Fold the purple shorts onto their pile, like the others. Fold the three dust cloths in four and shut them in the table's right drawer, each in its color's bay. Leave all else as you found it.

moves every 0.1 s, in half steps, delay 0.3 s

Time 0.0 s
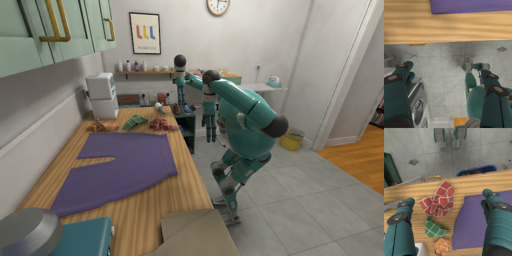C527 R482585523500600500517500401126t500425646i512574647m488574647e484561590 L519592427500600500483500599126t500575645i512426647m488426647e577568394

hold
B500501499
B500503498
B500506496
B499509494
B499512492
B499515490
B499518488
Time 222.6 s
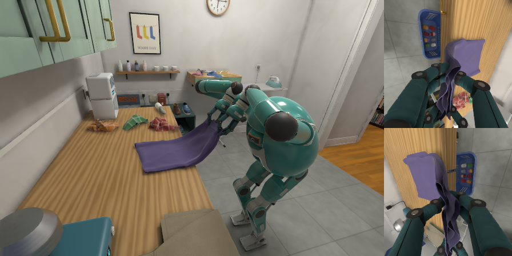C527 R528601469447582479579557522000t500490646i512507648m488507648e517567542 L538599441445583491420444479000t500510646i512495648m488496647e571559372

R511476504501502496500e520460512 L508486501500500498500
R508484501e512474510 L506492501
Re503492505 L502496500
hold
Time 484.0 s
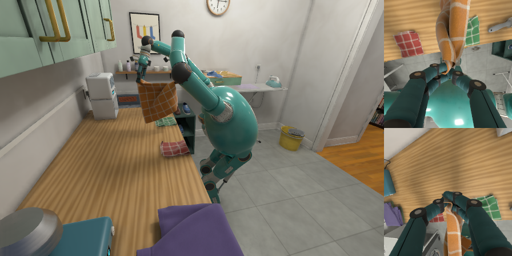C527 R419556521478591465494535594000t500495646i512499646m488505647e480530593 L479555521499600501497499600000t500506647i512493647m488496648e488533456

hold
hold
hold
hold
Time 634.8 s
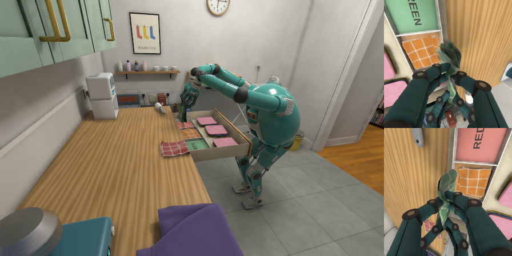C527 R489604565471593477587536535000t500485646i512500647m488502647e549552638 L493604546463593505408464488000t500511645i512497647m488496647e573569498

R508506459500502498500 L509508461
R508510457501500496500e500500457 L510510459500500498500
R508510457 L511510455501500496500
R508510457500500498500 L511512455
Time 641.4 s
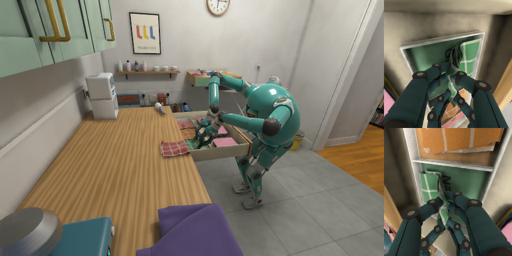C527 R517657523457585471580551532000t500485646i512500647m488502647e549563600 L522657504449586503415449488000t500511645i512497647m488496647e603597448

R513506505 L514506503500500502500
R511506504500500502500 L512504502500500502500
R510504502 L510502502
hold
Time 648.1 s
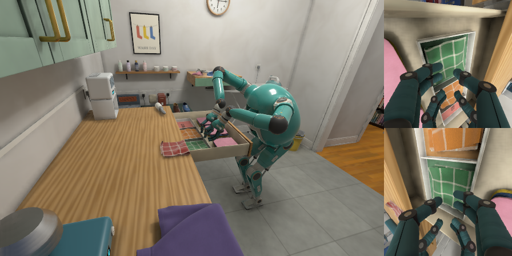C527 R524644524453583470577556531020t500481645i512518647m488518646e552553603 L530644506444583503417445489020t500519646i512482647m488482647e608591445

R491468496499500504500 L493468495499500504500
R489470494499500504500 L489470494499500504500
R487472493497500504500 L487472493499500504500
R485472493497500504500 L485474493499500504500
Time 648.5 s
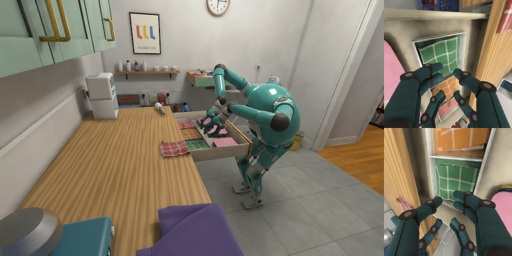C527 R524637523450581469575558530020t500481645i512518647m488518646e554549604 L529637504441581502419442489020t500519646i512482647m488482647e609587444

R487474493499500504500e509488498 L485474493501500504500
R487478491499500504500 L487478493501500504500
R487480491 L487480493e497486504
R489484494500500502500 L487482495500500502500
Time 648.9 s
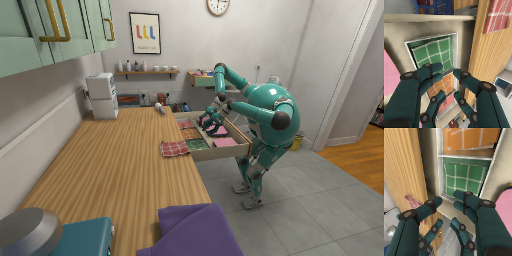C527 R521630522448579468574561529020t500481645i512518647m488518646e555546605 L525630503439579502421440489020t500519646i512482647m488482647e610585445

R491484496 L491484496
R493486497500500502500 L493488497500500502500
R493492497 L494492497
R494496497498500502500 L496494497500500502500
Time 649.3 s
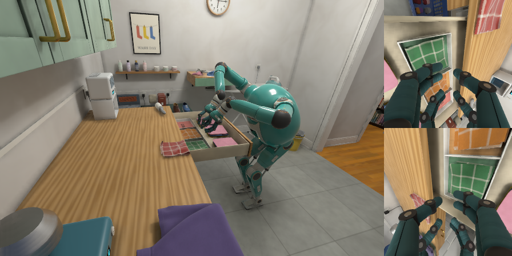C527 R518626521446578467573562529020t500481645i512518647m488518646e556545605 L523626502438578502422438489020t500519646i512482647m488482647e609583445

R498498500
R500500502500500500500
R500500500
hold
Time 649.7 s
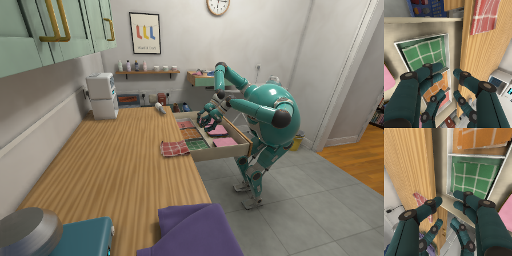C527 R517625520446577467572563529020t500481645i512518647m488518646e556545605 L522624501437577502423437489020t500519646i512482647m488482647e610582445

B500501500
B500505500
B500512500
B500518500
B500523501
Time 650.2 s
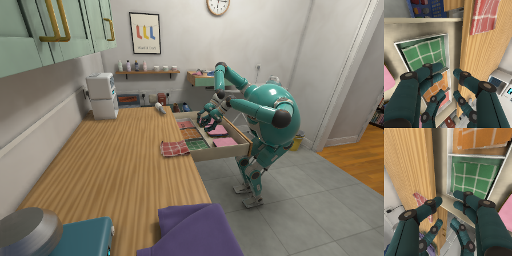C527 R517624520446577467572563529020t500481645i512518647m488518646e556545605 L522624501437577502423437489020t500519646i512482647m488482647e610582445

B500527501
B500530501
B499533501
B499534501
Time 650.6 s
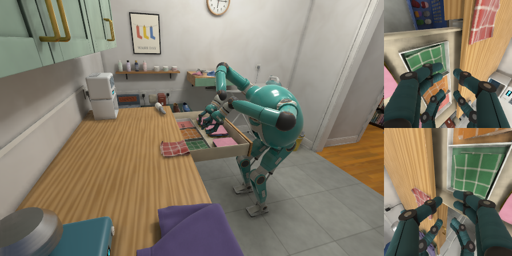C527 R519624511446577467572563529020t500481645i512518647m488518646e558545598 L524624492437577502423437489020t500519646i512482647m488482647e612582438

B500535500
B500534500
B500533501
B500530501
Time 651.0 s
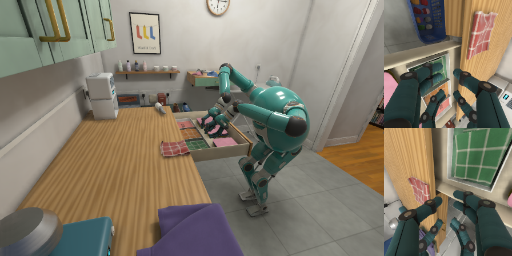C527 R523624497446577467572563529020t500481645i512518647m488518646e562545584 L528624478436577502423437489020t500519646i512482647m488482647e616582424

L500500502 B500526501
B500522501
B500517500
B500511500
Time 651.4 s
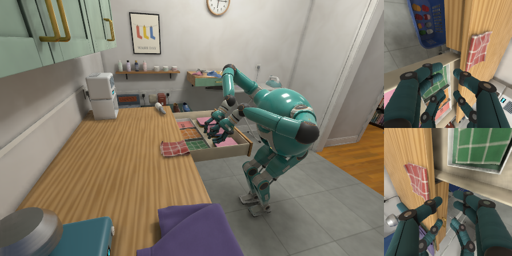C527 R527624483446577467572563529020t500481645i512518647m488518646e565545570 L532624464436577502423437489020t500519646i512482647m488482647e620582410

B500505500
hold
hold
hold
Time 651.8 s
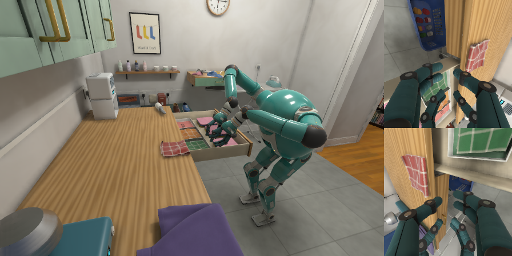C527 R529624476446577467572563529020t500481645i512518647m488518646e568545562 L534624457436577502423437488020t500519646i512482647m488482647e622582402

hold
R492500500t500498500i500502500m500502500 L494500501t500502500i500499500m500499500
R484500501t500490500i500510500m500511500 L485500501t500510500i500490500m500490500
R477500502500500498500t500489500i500512500m500512500 L477500502500500498500t500512500i500488500m500488500
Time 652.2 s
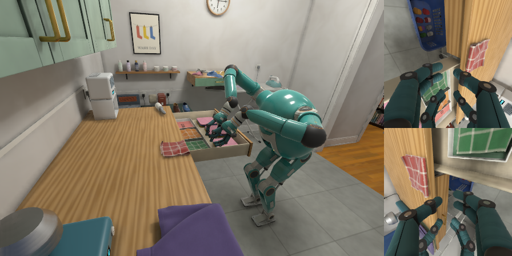C527 R529624477446577466572563529020t500481645i512518647m488518646e568545562 L534624458437577502423437489020t500519646i512482647m488482647e622582402

R475500501 L473500501
R471500501500500498500 L471500501500500498500
R469500500502500498500 L469500500500500498500
R467500500502500498500 L467502500498502498500
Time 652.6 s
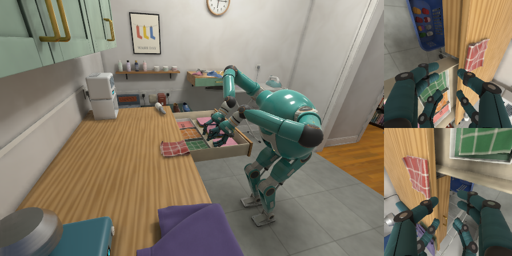C527 R525624477447578467572562529039t500471645i512527647m488527647e567546562 L530624458437578502423438488038t500528646i512473647m488473647e620583403

R465502500501500496500 L464502499498500498500
R462502499 L460500498501500496500
R460502498500500498500 L460500498
R458500496502500498500 L458502496500500498500
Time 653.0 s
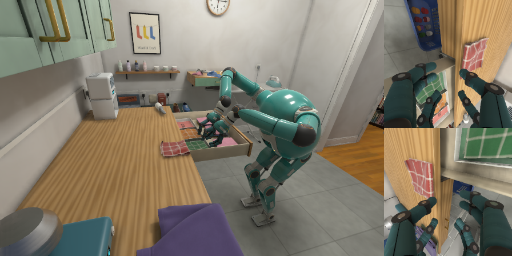C527 R517625477448579468574560530044t500469645i512530647m488530647e564550563 L522625458439579502421439489044t500531646i512470647m488470647e613584407

R456502496503502496500 L458504494
R456506496 L458506494500500498500
R456510494 L456508494
R459512492500500500500 L459512492
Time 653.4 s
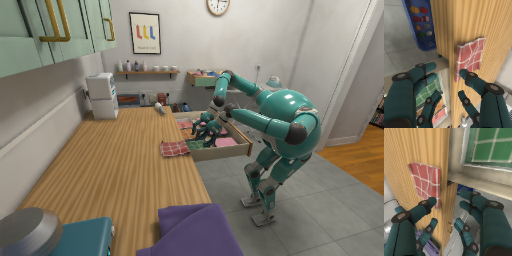C527 R509625476450580469575559531044t500469645i512530647m488530647e562554562 L514625457441580502420441489044t500531646i512470647m488470647e609585411

R463514493 L463514493500500498500
R469518492 L469520492
R472524495500500500500 L473522493e487504514
R479526494 L481526494
